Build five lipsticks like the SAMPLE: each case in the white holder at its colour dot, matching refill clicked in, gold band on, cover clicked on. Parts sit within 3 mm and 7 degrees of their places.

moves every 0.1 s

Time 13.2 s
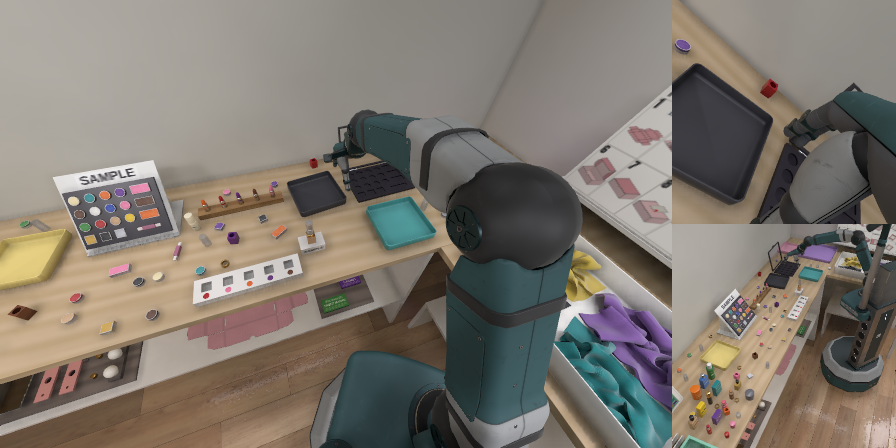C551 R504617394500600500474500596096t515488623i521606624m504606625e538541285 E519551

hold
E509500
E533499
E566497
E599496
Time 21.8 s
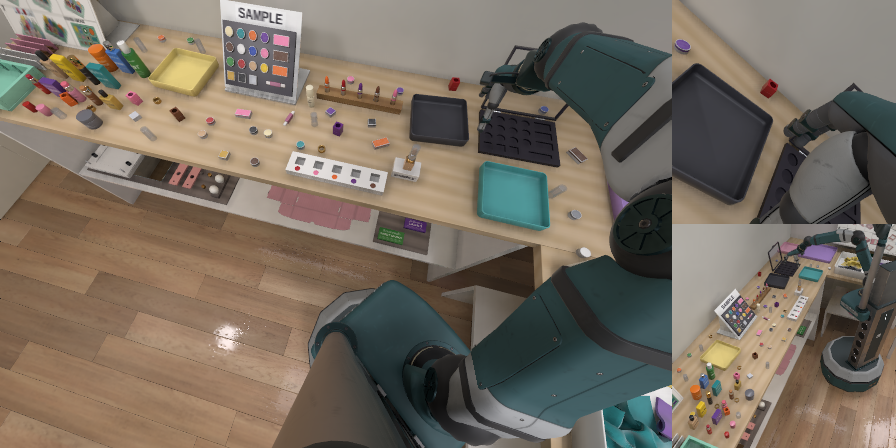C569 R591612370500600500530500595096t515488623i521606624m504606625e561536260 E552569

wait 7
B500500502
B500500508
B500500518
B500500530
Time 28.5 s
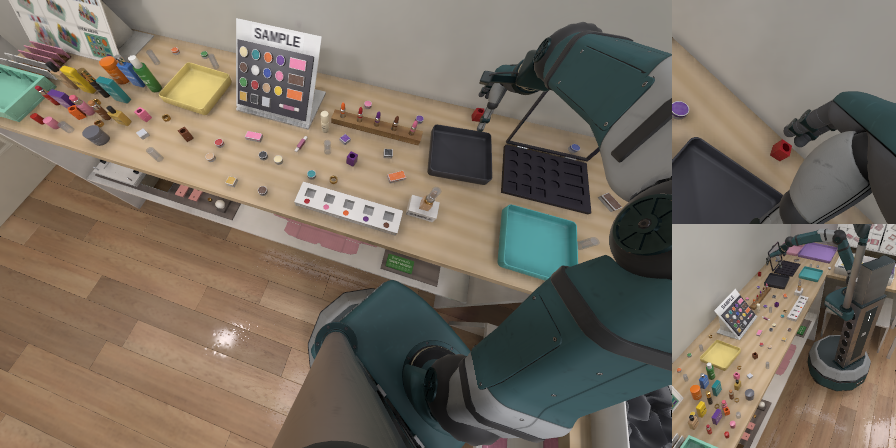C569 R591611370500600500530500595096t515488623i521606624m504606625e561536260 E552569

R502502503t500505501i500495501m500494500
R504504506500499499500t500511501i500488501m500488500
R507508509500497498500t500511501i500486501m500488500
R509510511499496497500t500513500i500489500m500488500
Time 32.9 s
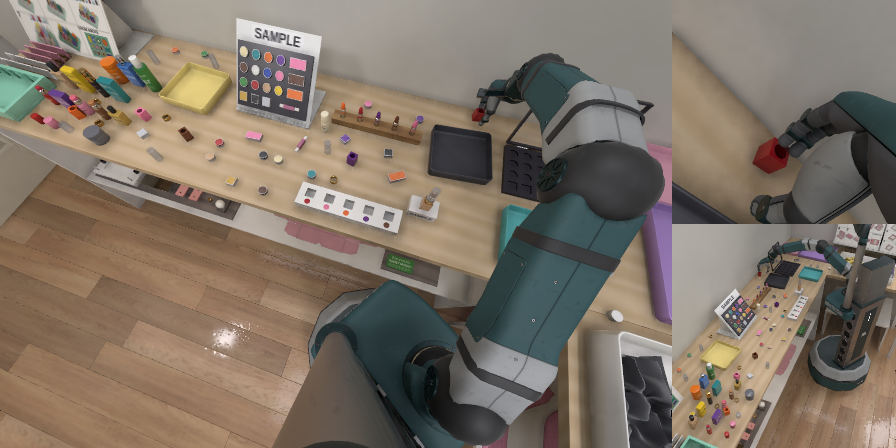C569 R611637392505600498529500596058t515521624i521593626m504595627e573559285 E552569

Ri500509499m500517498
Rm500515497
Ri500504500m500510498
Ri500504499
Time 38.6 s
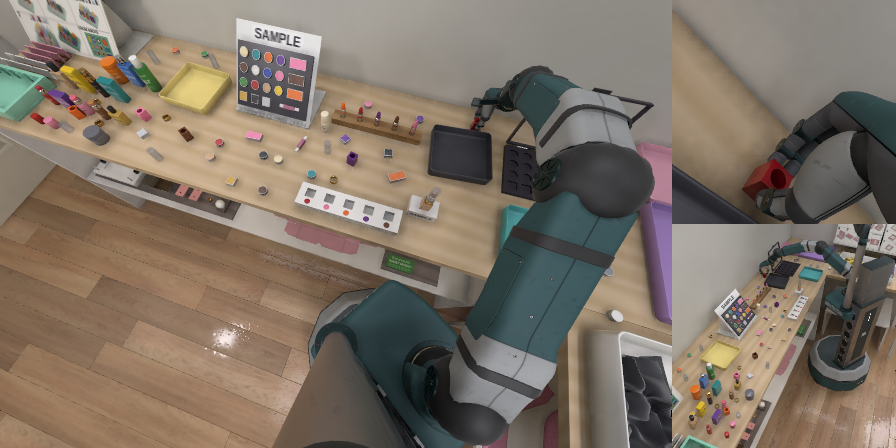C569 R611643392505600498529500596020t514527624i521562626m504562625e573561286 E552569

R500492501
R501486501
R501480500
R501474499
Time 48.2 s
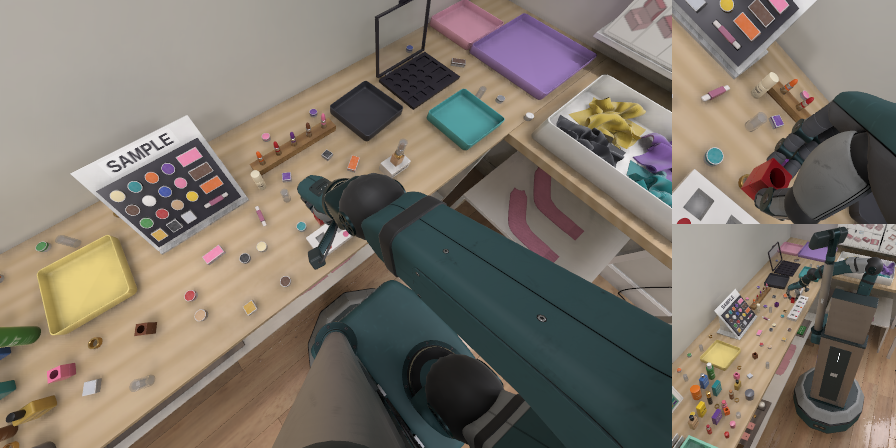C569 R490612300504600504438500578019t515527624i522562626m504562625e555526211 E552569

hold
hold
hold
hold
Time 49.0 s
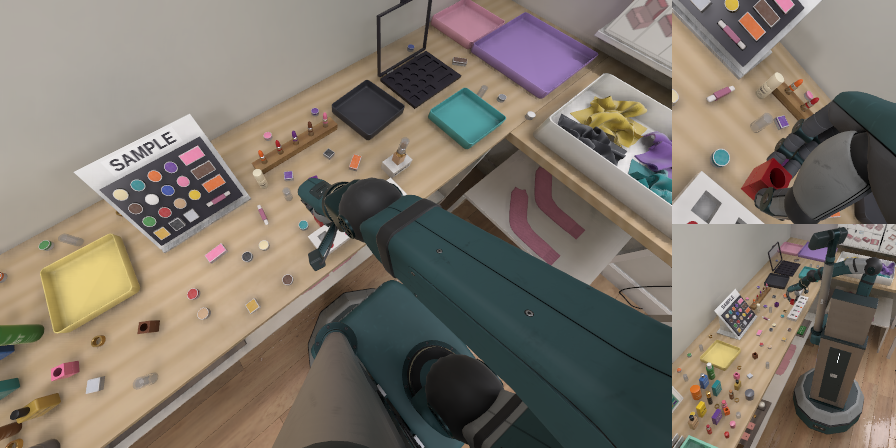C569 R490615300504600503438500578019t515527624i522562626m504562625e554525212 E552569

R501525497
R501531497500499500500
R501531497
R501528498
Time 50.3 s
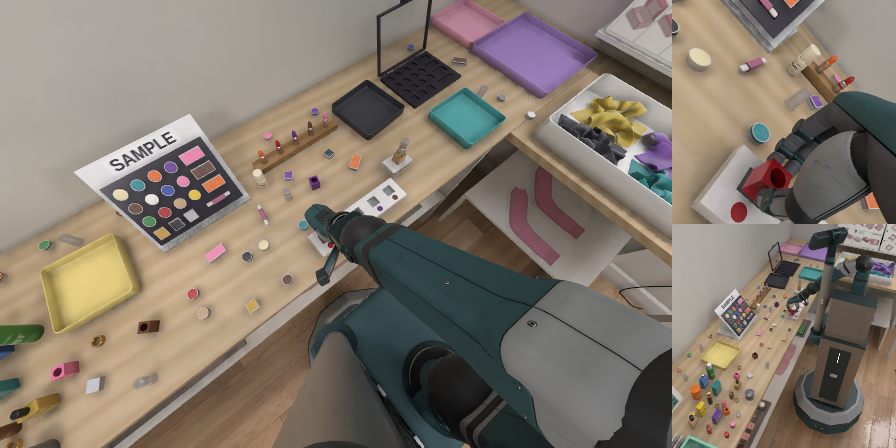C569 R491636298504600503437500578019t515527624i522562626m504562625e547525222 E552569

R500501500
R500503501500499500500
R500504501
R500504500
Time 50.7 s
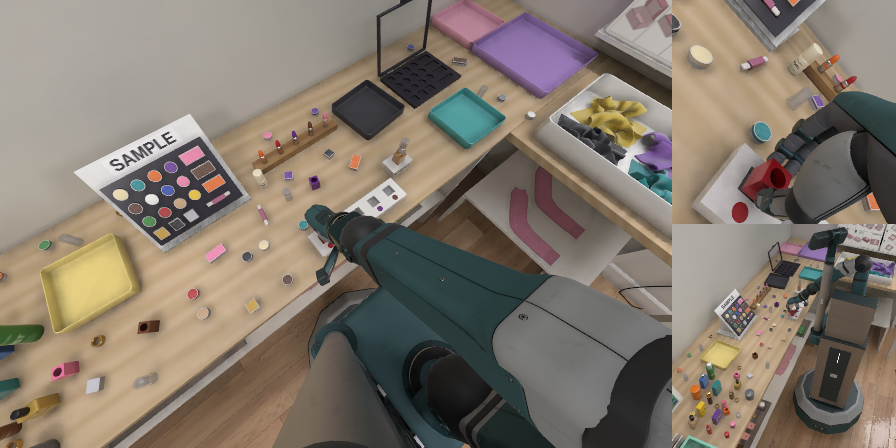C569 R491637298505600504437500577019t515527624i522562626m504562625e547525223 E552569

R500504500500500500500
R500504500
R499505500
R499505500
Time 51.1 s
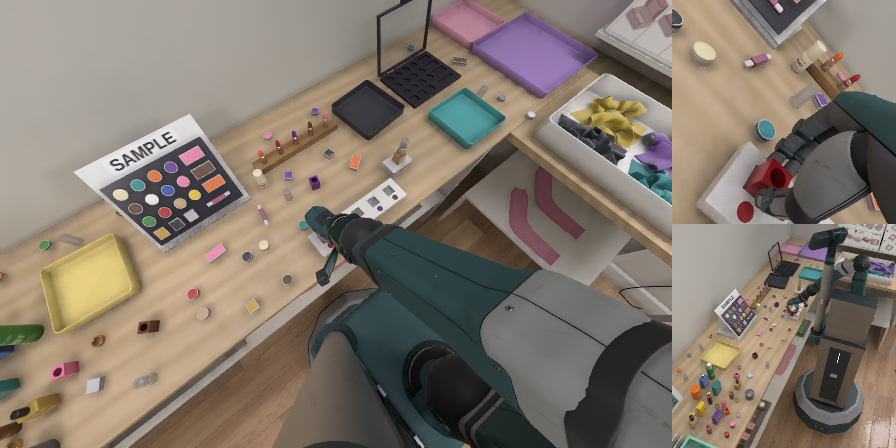C569 R490639298505600504436500577019t515527624i522562626m504562625e546525224 E552569

R500504500
R500504500
R500503500
R500503500
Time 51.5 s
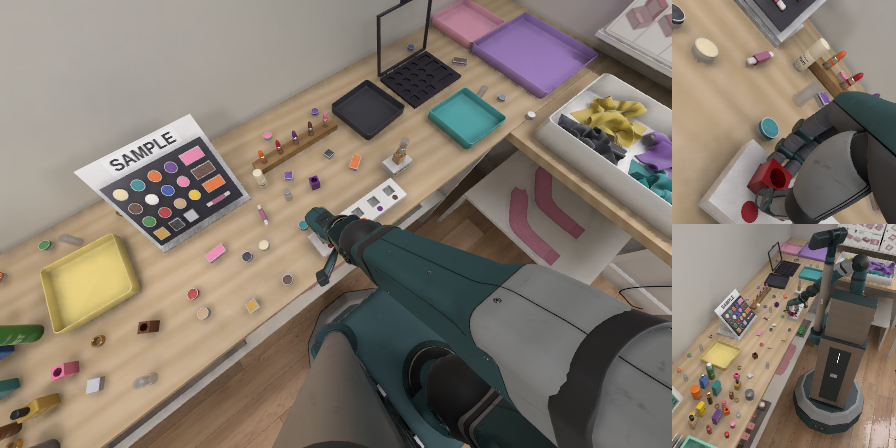C569 R490641298504600504436500577019t515527624i522562626m504562625e545525226 E552569

R501502500
R501502500
hold
R500500500
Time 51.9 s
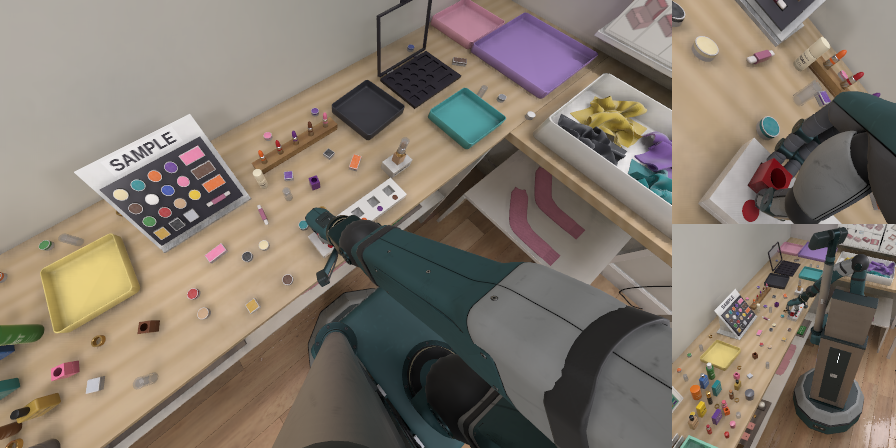C569 R490641298504600504437500577019t514527624i522562626m504562625e544525226 E552569

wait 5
Rt503517496m500495499
Rt501508498i499495498m500498499
Rt500499500i500501500m500500499
Rt500498500i500502500m500502500
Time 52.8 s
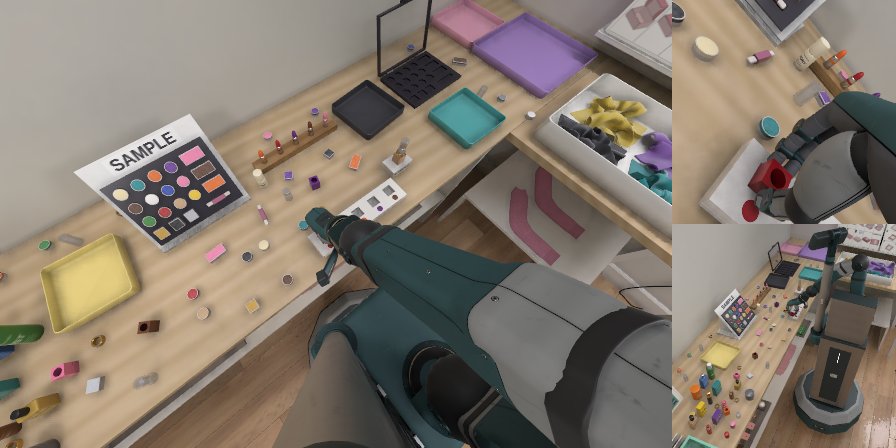C569 R490641298504600504437500577021t514526624i521562626m504562625e545525226 E552569

Rt500496500i500504500m500504500
Rt500489500i500514500m500513500
hold
Rt501496500i500508500
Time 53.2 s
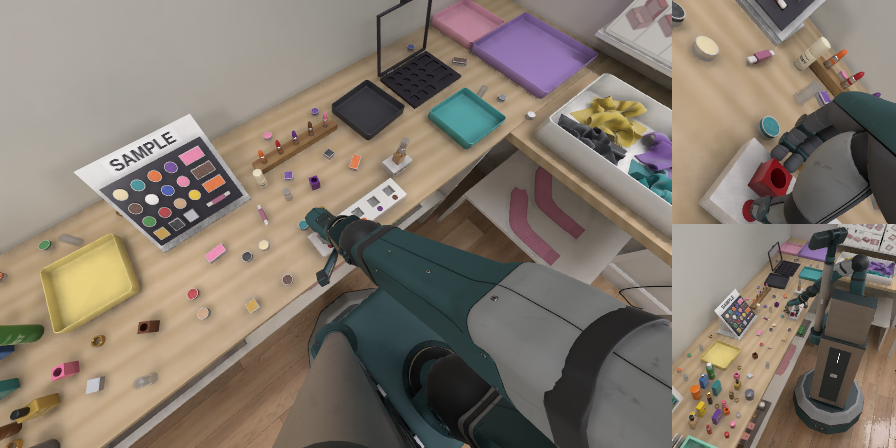C569 R490641298505600504437500577041t514517625i521574626m504573625e544525226 E552569

hold
hold
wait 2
R500496500
R500492500
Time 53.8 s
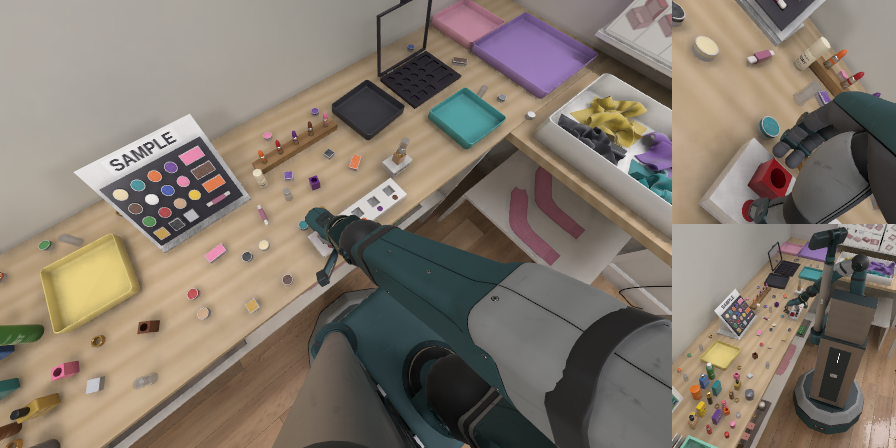C569 R490641298505600504437500577043t515518624i521576626m504576625e545525225 E552569

R500487501
R499483503
R498480508500501500500
R497481515500503501500
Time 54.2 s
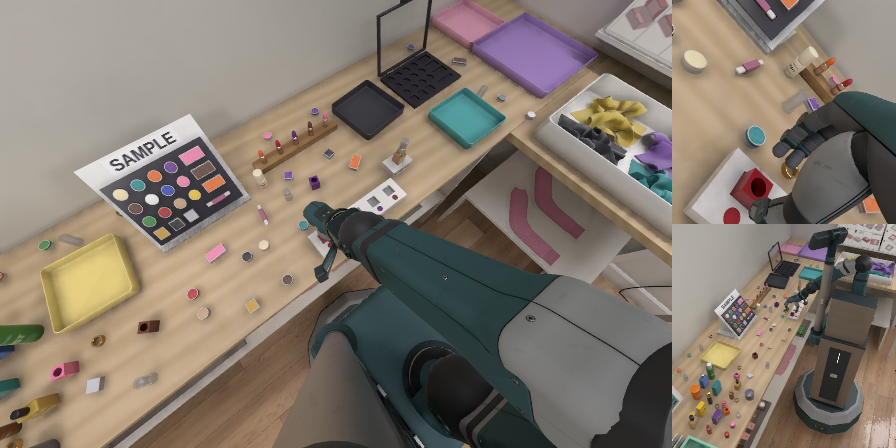C569 R490634300504600504437500578043t515518624i521576626m504576625e547525222 E552569

R495488525499505501500
R494496531499506501500
R494500534499506501500
R494500534500506502500
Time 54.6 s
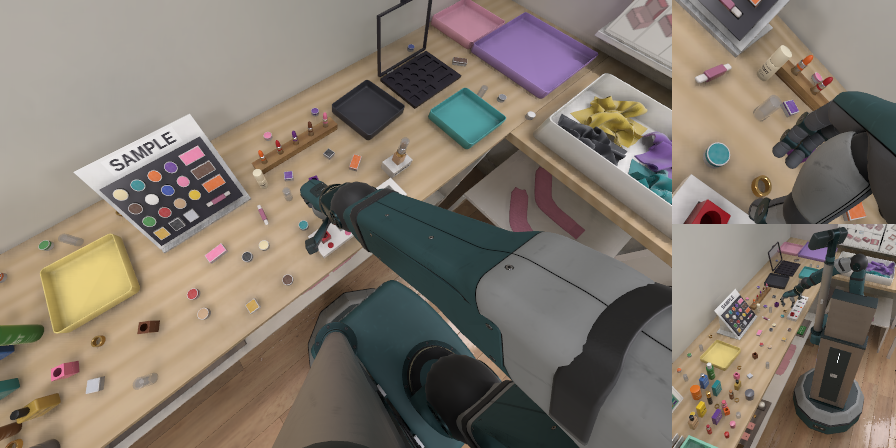C569 R488631311503600502443500582043t515518624i521576626m504576625e543525229 E552569

R495500534500505502500
R496501535500505501500
R496502535499505501500
R496503535499506502500
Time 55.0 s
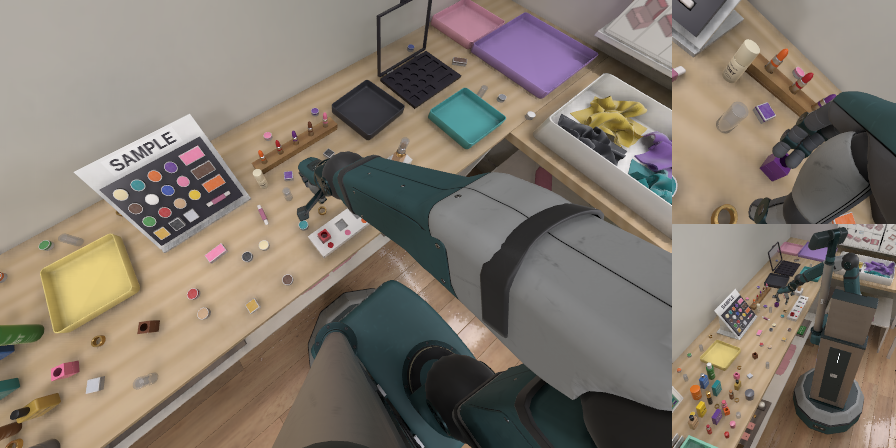C569 R485631326501600500450501586043t515518624i521576626m504576625e538528240 E552569

R496505534500505502500
R496509531500504501500
R498515521
R499520510501501501500
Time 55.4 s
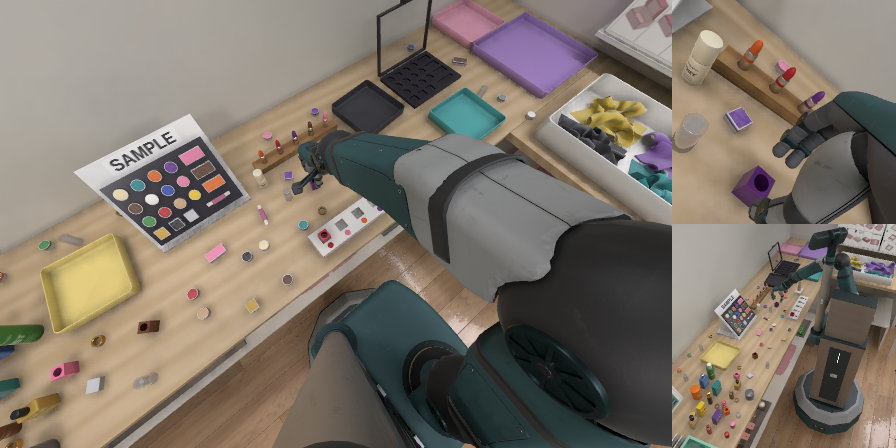C569 R483635338500600499455501589043t515518624i521576626m504576625e533532250 E552569

R499519503
R499516501
R500511500
R500506500
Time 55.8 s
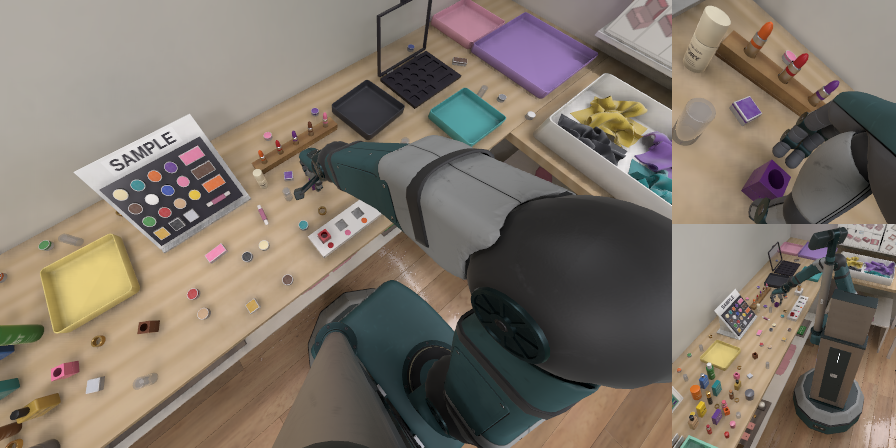C569 R483642339499600500455500589043t515518624i521576626m504576625e531534254 E552569

hold
hold
hold
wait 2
Rt500506500i500493499m500495500
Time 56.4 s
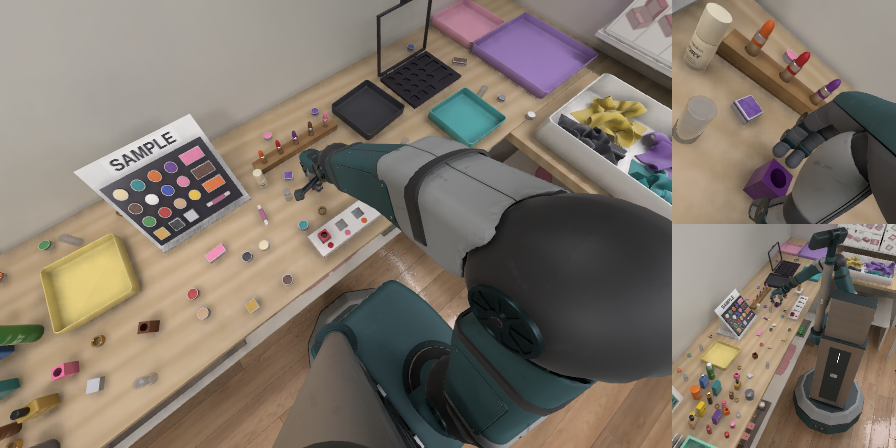C569 R483643339499600500455499589043t515518624i521576626m504576625e531534255 E552569

hold
Ri500494500m500495500
Rt500505500i500496500m500495500
Rt500504500i500496500m500495500
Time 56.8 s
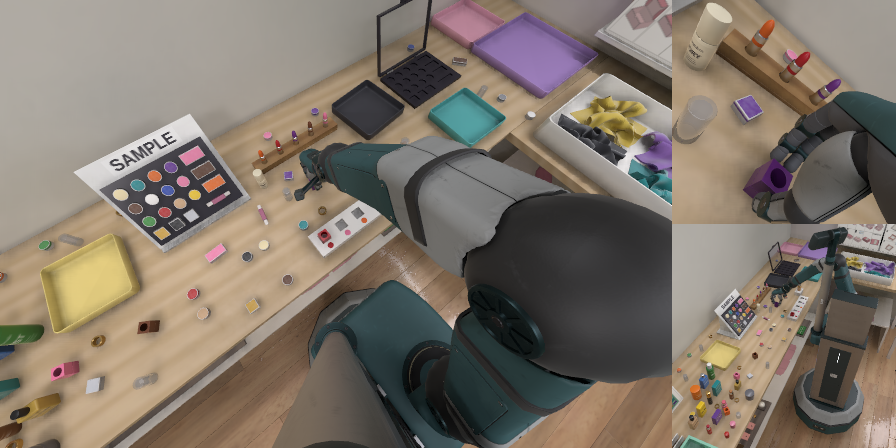C569 R483643339499600500455499589030t515524624i521569625m504570625e531534255 E552569

Rt500504500i500495500m500495500
Rt500504500i500495500m500495500
Rt500505500i500495500m500495500
Rt499500500i500501500m500495500
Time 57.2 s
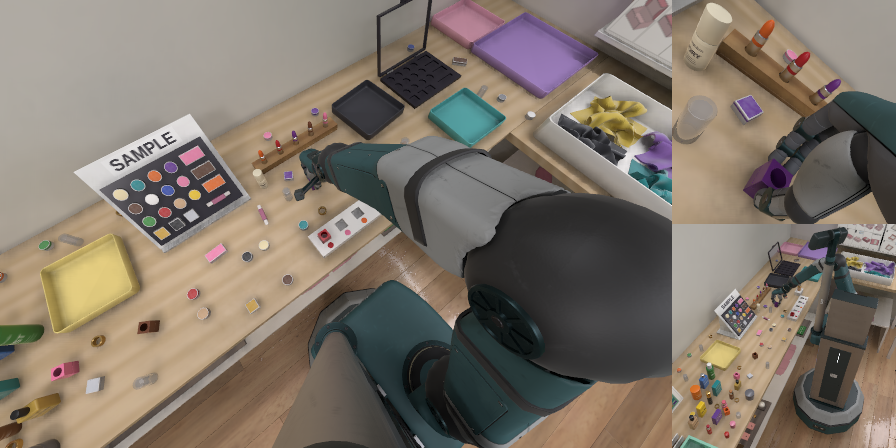C569 R483643339499600500455499589022t515527625i521564626m504564625e531534255 E552569

Rt500504499i499497499m500500499
Rt501511497i499493498m500499499
Rt501517495i499490497m500497498
Rt501517495i500490497m500495498
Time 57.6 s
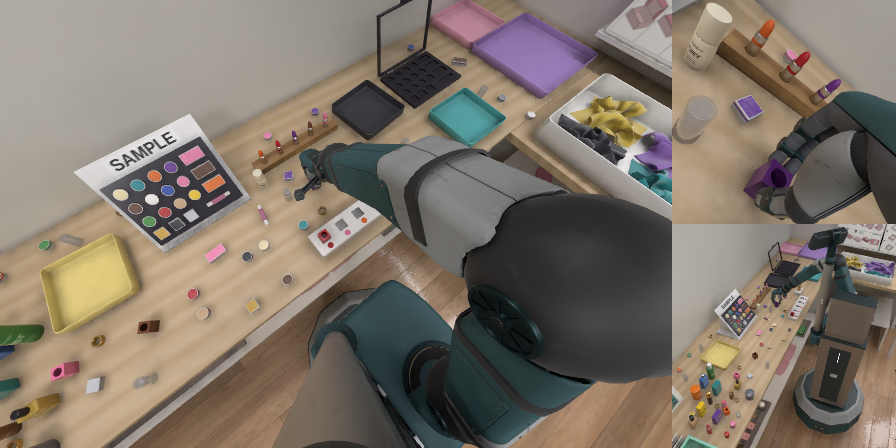C569 R483643339499600500455500589021t515528624i521564625m504564625e531534255 E552569

R500498499i500489497m500494498
R501494499
R500488500
R500482500
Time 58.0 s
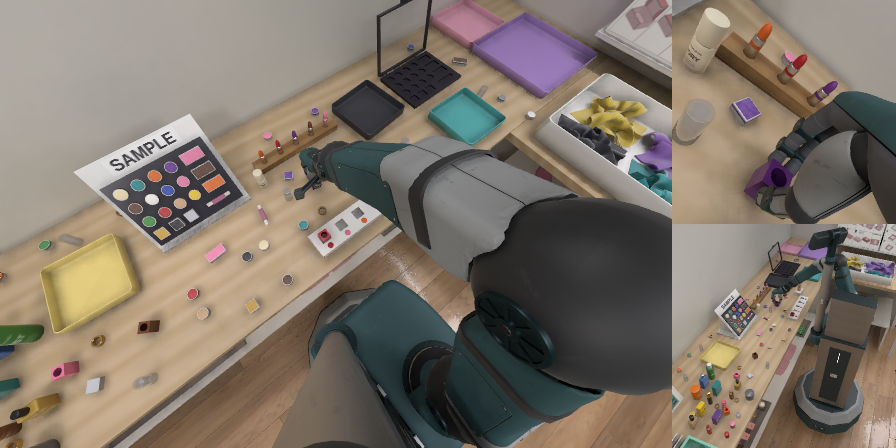C569 R483640339499600500455500589020t515529624i521563626m504564625e531533253 E552569

R499477500
R500472500
R503466500500501500500
R508461498
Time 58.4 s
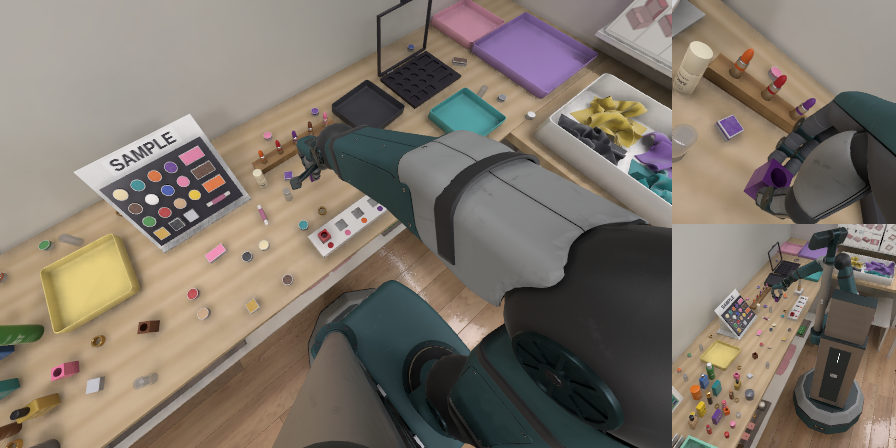C569 R483629339499600500455499590020t515529624i521563626m504564625e535530248 E552569

R517462497499503500500
R529469497499506500500
R540479496500508500500
R546490493500508500500
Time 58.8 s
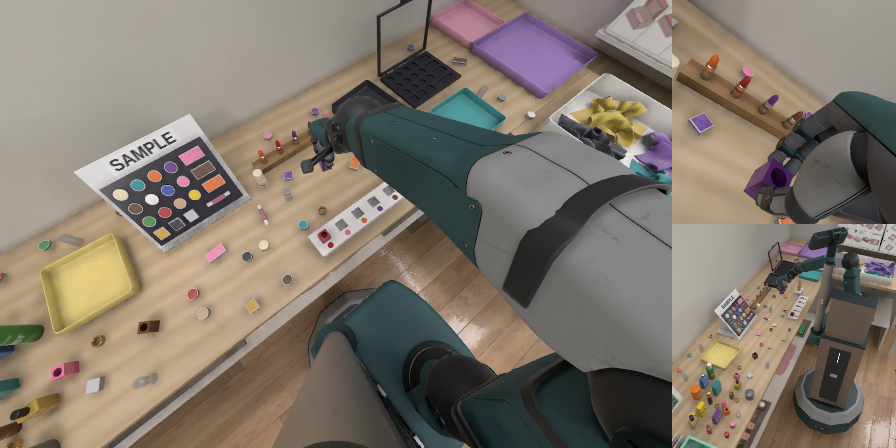C569 R494616337498600500462499593020t515529624i521563626m504564625e541527238 E552569

R548496489500509499500
R549498487500509499500
R549499485500510500500
R548500483499510500500
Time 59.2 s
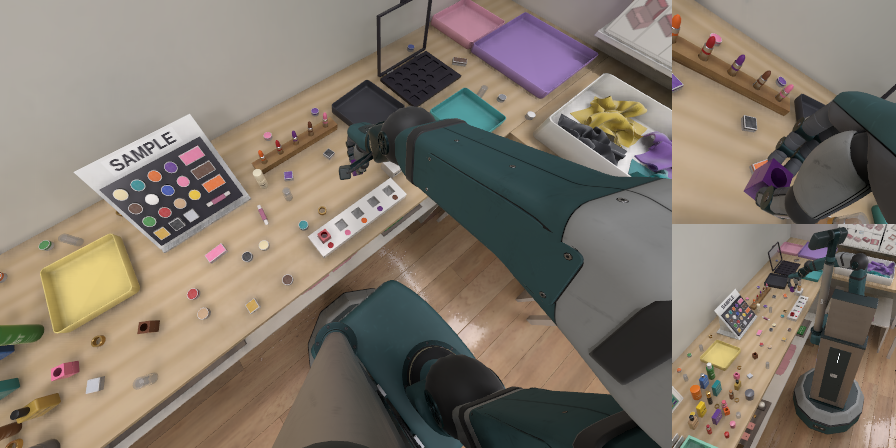C569 R513615332498600501475499597020t515529624i521563626m504564625e546525227 E552569

R546501482499510499500
R544500481499509499500
R540499481500509499500
R536499482500508499500
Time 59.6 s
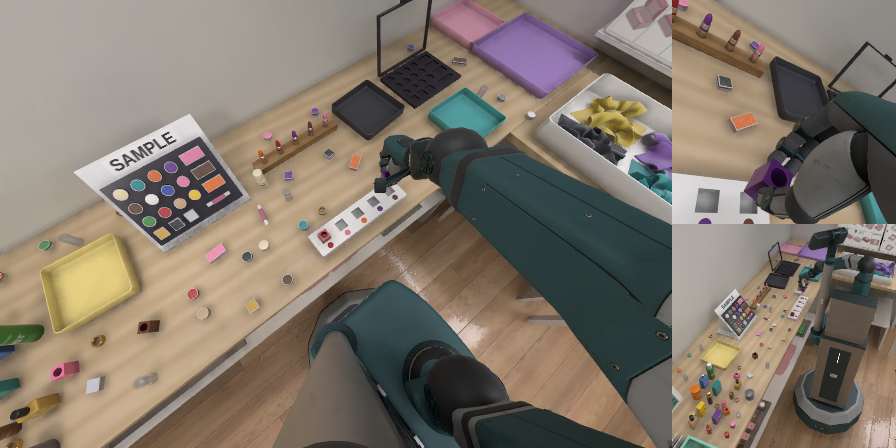C569 R530614324498600500488499599020t515529624i521563626m504564625e549525216 E552569

R530499484500507499500
R524499487499505499500
R517500490499504499500
R512500493
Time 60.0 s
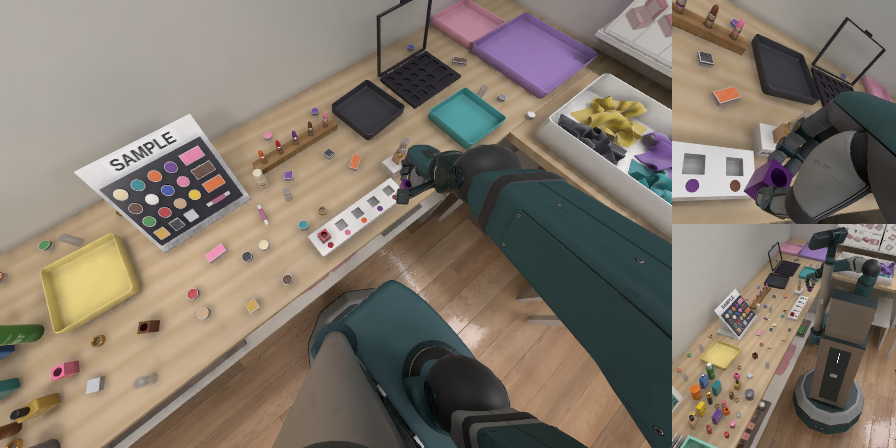C569 R539614318499600500496500600020t515529624i521563626m504564625e549526209 E552569

R507500496500502500500
R504500498500501500500
hold
hold
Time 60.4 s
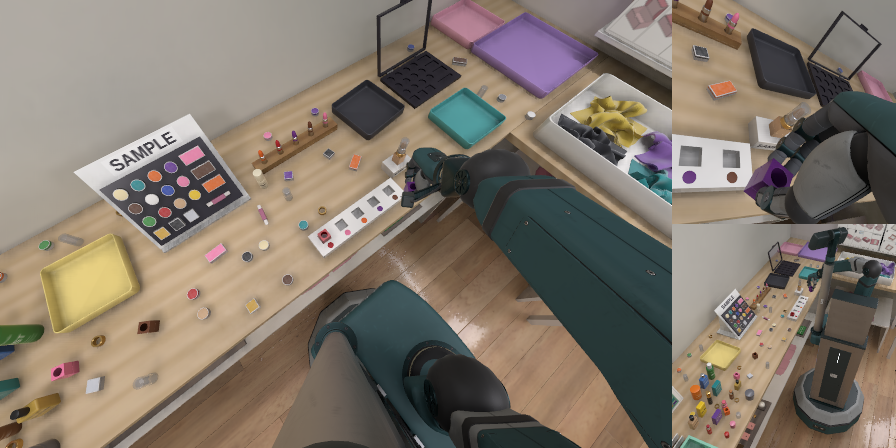C569 R541614317499600500498500600020t515529624i521563626m504564625e549526207 E552569

hold
B500500495
B500500481
B500500462
B500500449
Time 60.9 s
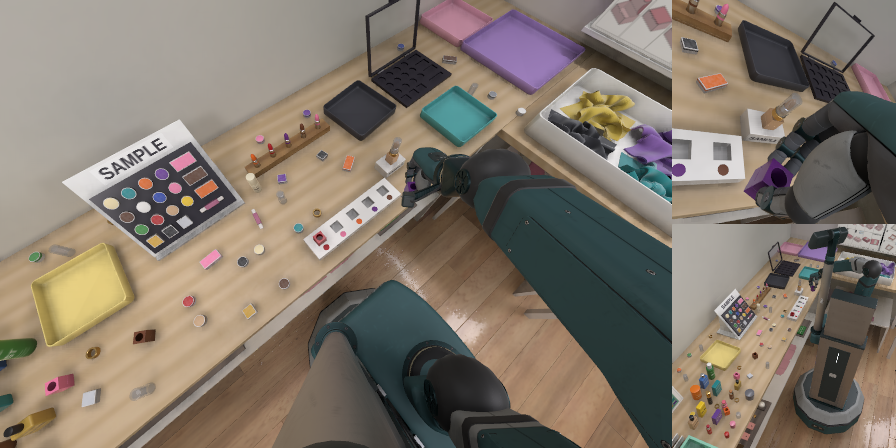C569 R541614317499600500498500600020t515529624i521563626m504564625e549526207 E552569

R501500500 B500500447
B500500456
R500500500 B500500473
B503500491
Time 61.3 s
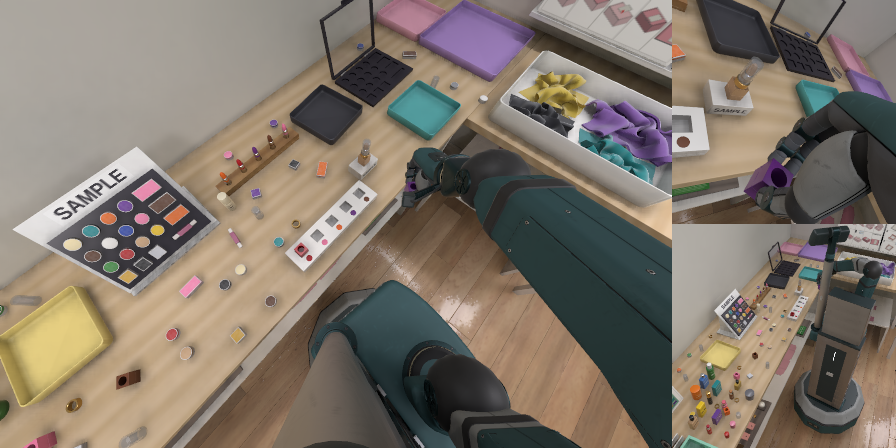C569 R541614317499600500498500600020t515529624i521563626m504564625e549526207 E552569

R499500500 B513500500
B527500502
B541500502
Rt503516496 B552500502
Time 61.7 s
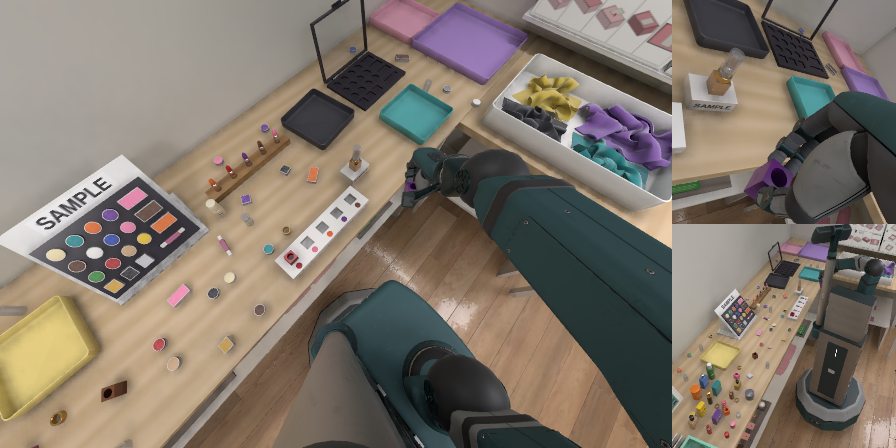C569 R541614317499600500498500600020t515529624i521563626m504564625e549526208 E552569

B560500501
B563500501
B562500501
B557500501
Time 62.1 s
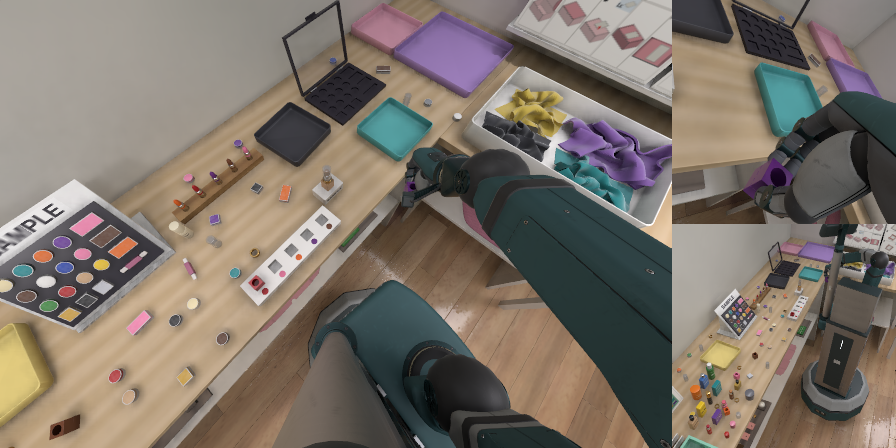C569 R541614317499600500498500600020t516529625i521564626m504563625e549526207 E552569

B549500501
B538500501
B525500501
hold
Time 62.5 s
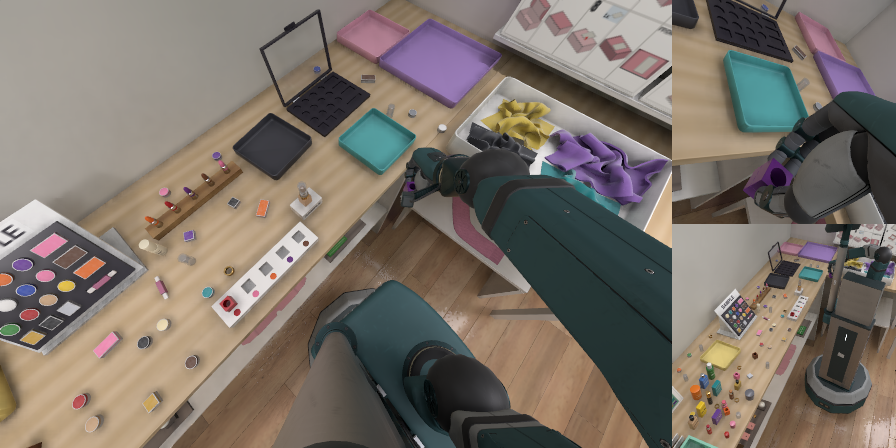C569 R541614317499600500498500600020t516529625i521564626m504563625e548526207 E552569

B501500506
Rt501516495i499489496 B499500516
B500500529
B500500540
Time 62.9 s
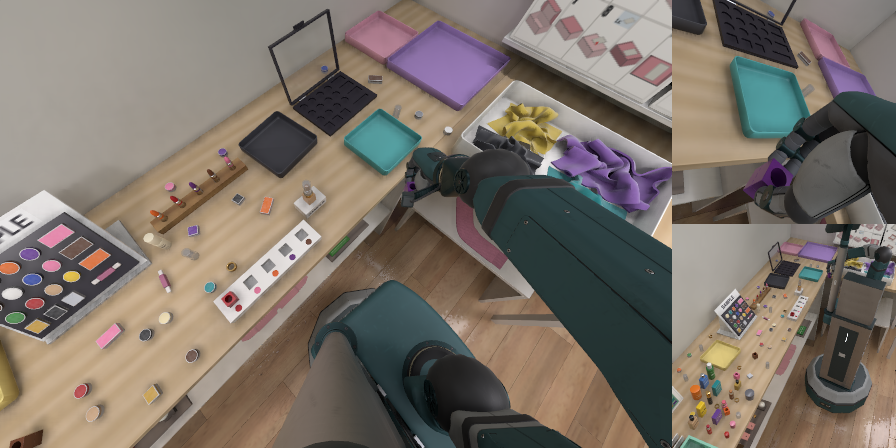C569 R541614317499600500498500600020t516529624i521563625m504563625e549526207 E552569

R499500500 B500500550
B500500558
B500500566
B500500573
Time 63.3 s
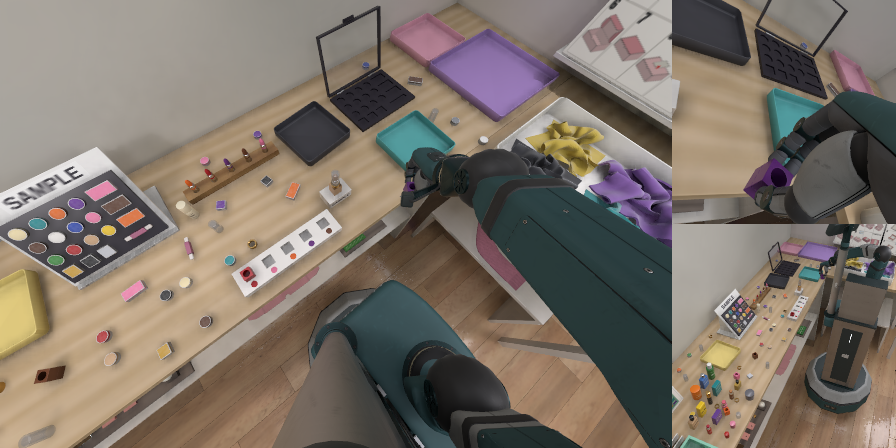C569 R541614317499600500498500600020t516529624i521563625m504563625e549526207 E552569

R499499499 B500500578
B500500581
B500500582
B500500582
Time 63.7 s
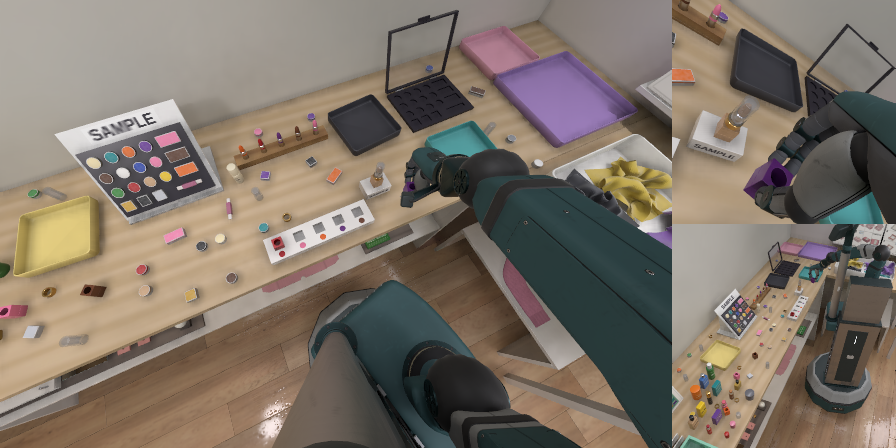C569 R541614317499600500498500600020t516529624i521563625m504563625e549526208 E552569

B500500579
R500500500 B500500576
B500500571
Rt500516496m501495498 B500500564
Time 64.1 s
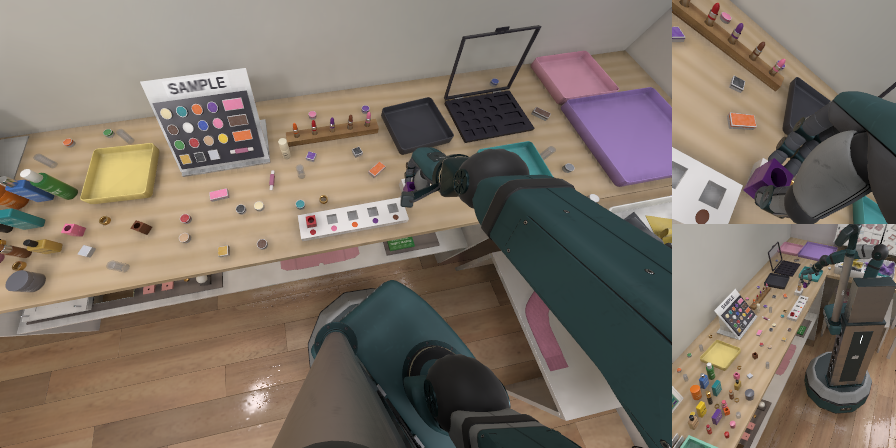C569 R541614317499600500498500600020t516529624i521563625m504563625e549526207 E552569

B500500555
B500500547
R500500500 B500500536
B500500525
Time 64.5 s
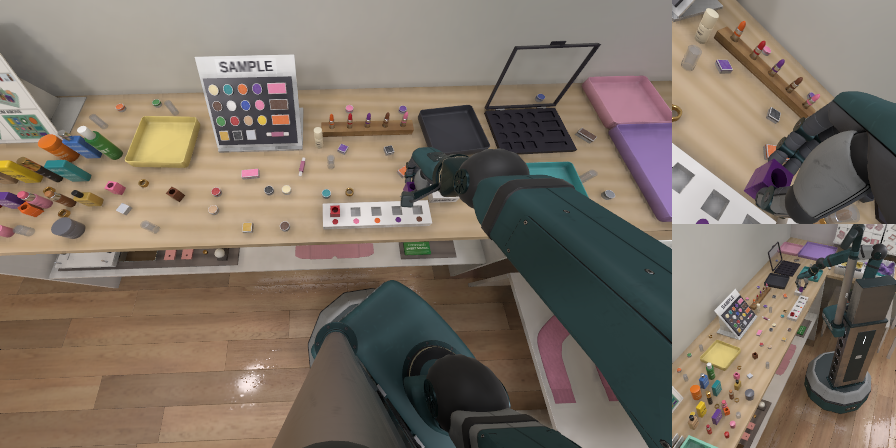C569 R541614317499600500498500600020t515529625i521563625m504563625e549526207 E552569

R501500500 B500500514
hold
hold
hold
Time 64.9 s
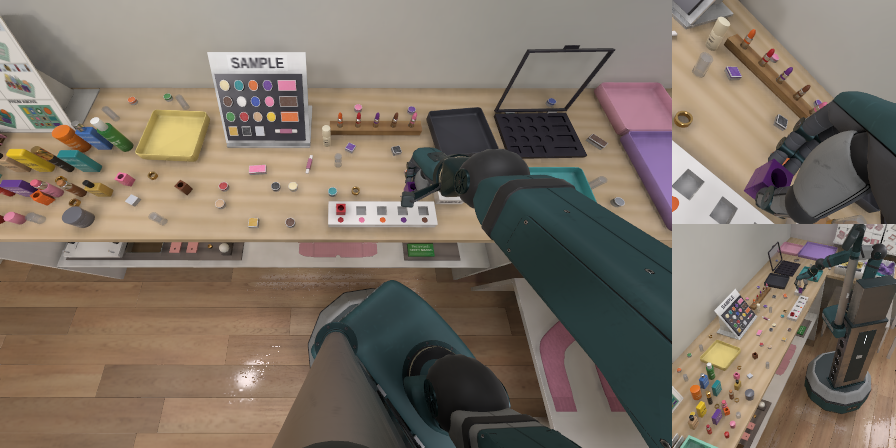C569 R541614317499600500498500600020t514529625i521563625m504563625e549526207 E552569

R501503500 B500500500
R501507500
R502510500
R502512499500501500500t502516495i500490497
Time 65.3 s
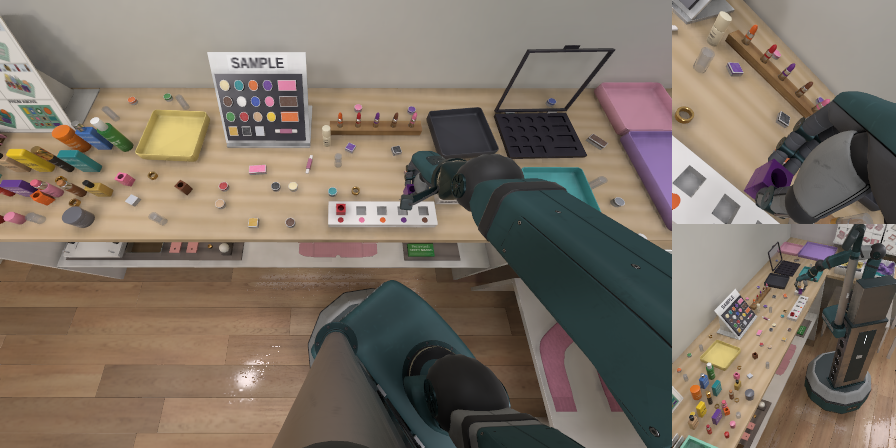C569 R542617317499600500498500600020t514529625i521563625m504563625e549526209 E552569

R503515499
R504518499500501500500
R504520499
R503521498500501500500
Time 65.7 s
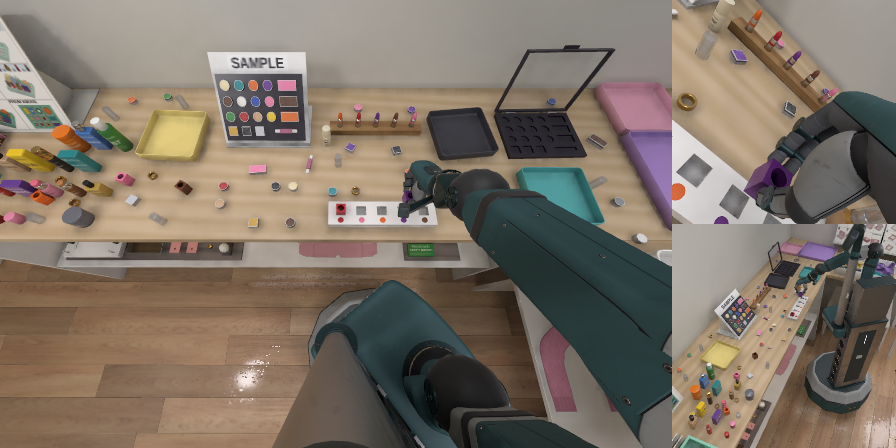C569 R543625316499600500499500600020t515529624i522563625m505564625e548525212 E552569

R502521498
R502519499
R501516500
R500513500
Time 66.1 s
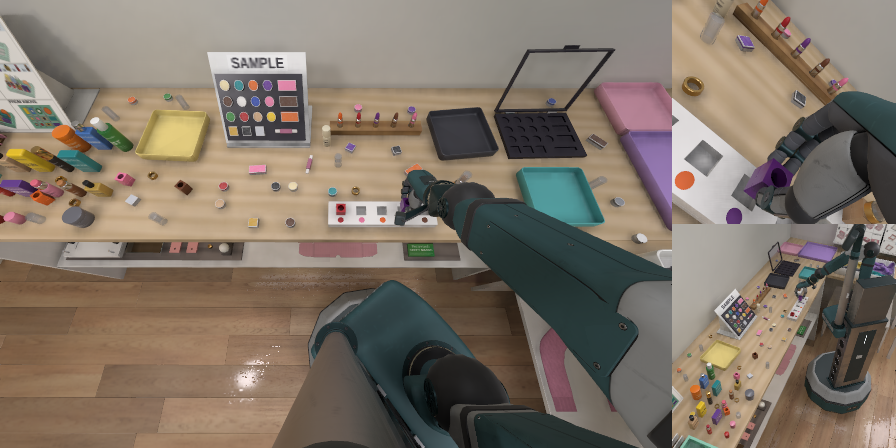C569 R543633316499600500500500600020t515529624i522563625m505564625e548525218 E552569

R500511500
R500508500
R500505500t503516495i499490497
hold
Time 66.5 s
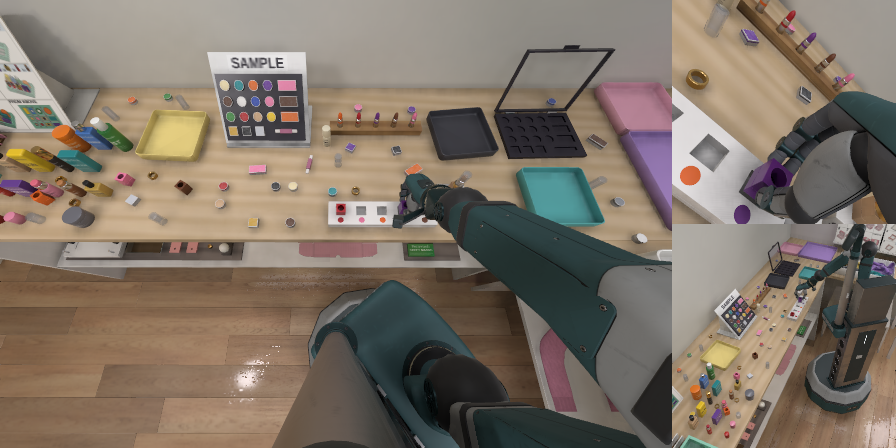C569 R543636316499600500500500600020t515529624i522563625m505564625e548525221 E552569

R500501500
hold
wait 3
R500501500
R500503500
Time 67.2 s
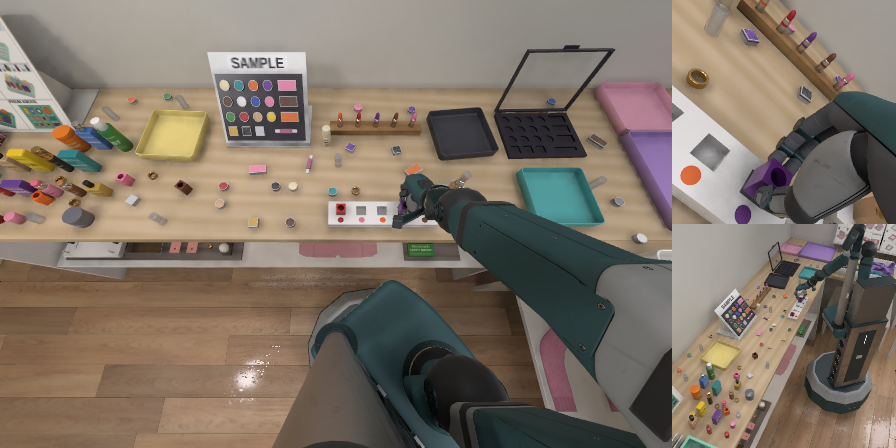C569 R543636316499600500500500600020t516529624i521563625m505564625e548525222 E552569

R500504500
R500505500
R500505500
R500505500
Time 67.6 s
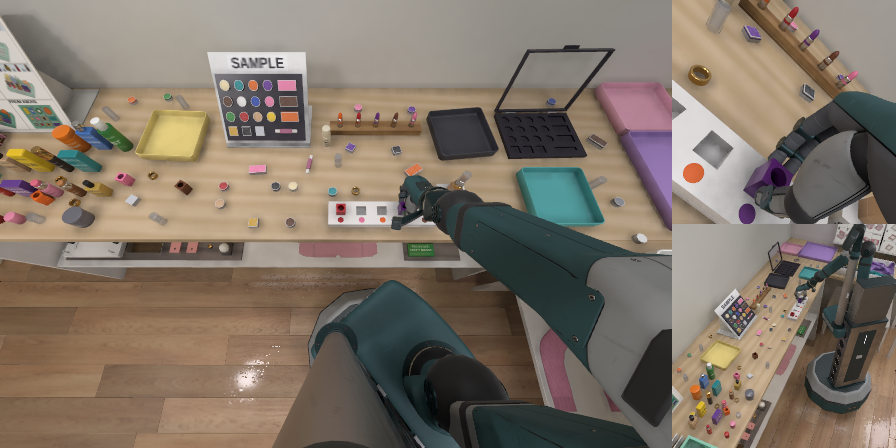C569 R543638316499600500500500600020t516529624i521563625m505564625e548525223 E552569

R500504499
R500503499
R500503500
R500504500
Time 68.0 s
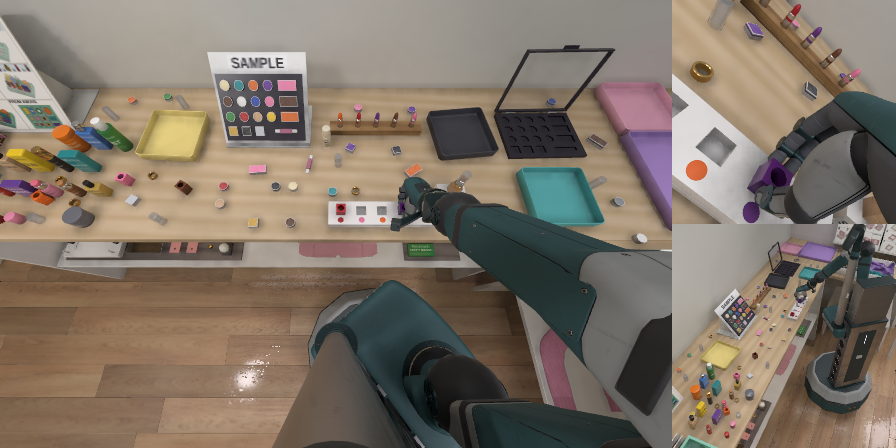C569 R543640316499600500500500600020t516529624i521563625m505564625e548525225 E552569

R500504499
R500503499
R500502499
R500502499
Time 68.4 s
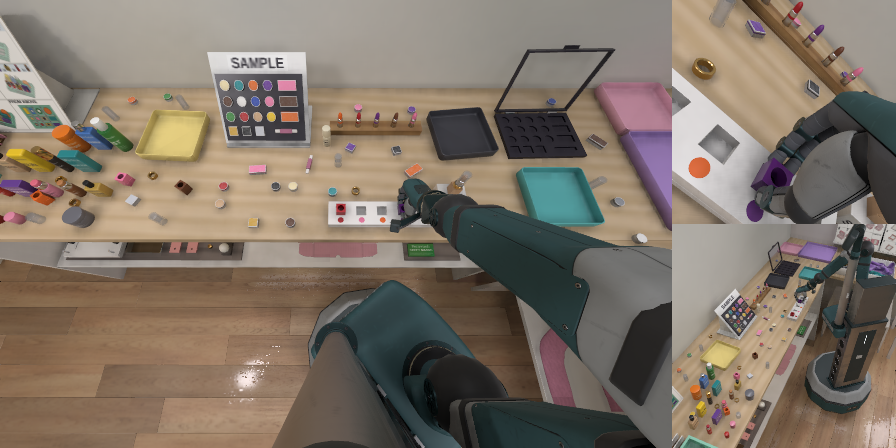C569 R543641316499600500500500600020t516529624i521563625m505564625e548525226 E552569

hold
R500500500
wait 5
Rt501510497i499493498m500496498
Rt500502500i500498500m500499500
Rt500499500i500502500m500502500
Rt500497500i500504500m500504500
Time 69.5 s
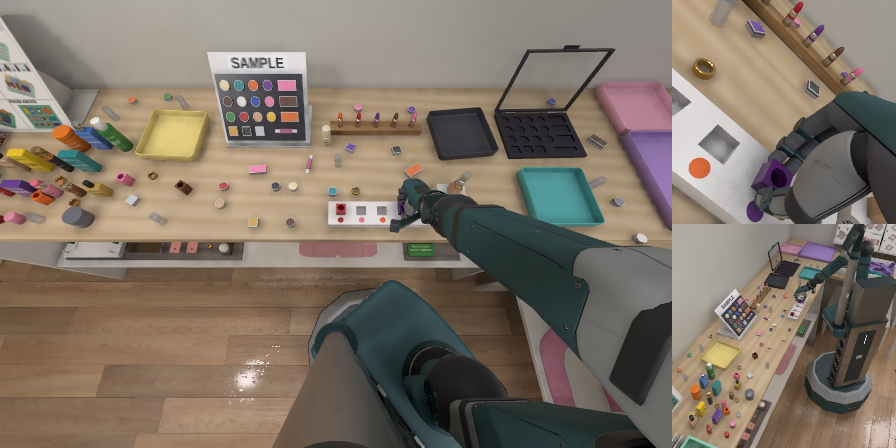C569 R543641316499600500500500600022t515527625i521564626m504564625e548525226 E552569

Rt500494500i500507500m500507500
Rt500489500i500511500m500510500
Rt500492500i500508500
Rt500496500
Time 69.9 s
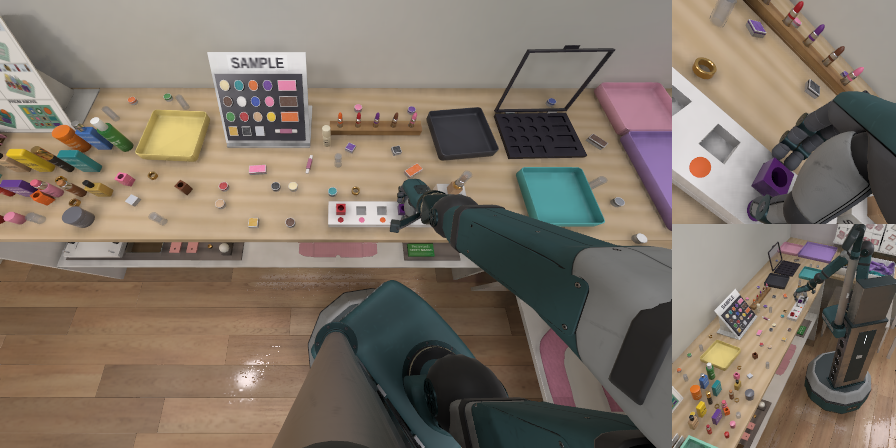C569 R543641316499600500500500600041t515519624i521575626m504574625e548525226 E552569

hold
hold
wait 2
R500496500
R500492500
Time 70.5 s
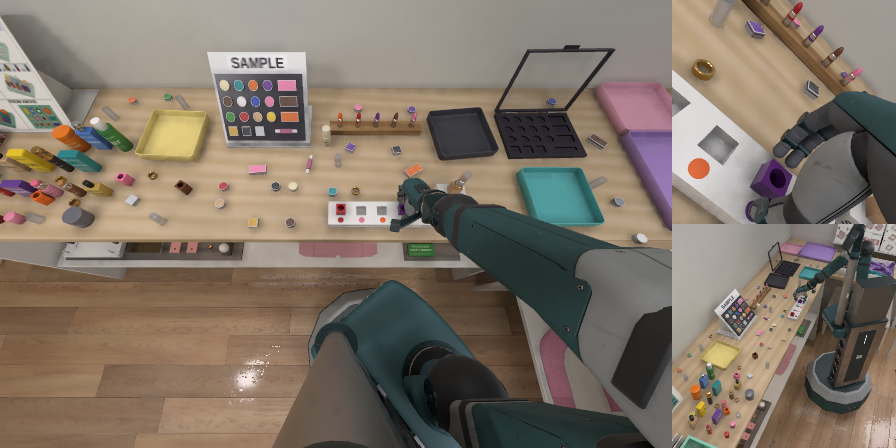C569 R543640316499600500500500600043t515518624i521576625m504576625e548525225 E552569

R501486500
R501482501
R499476502
R495473506500498500500
